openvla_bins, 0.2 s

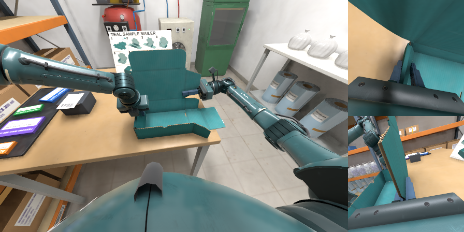R 50 -112 557, -99 17 -4, -15 -72 68, 2. L -160 -10 537, -6 37 93, 99 -12 11, 23. Base. Camera 434, 0 -69 -72

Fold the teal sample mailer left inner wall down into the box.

128 128 128 128 128 128 1 128 135 135 128 128 128 50 128 128 128
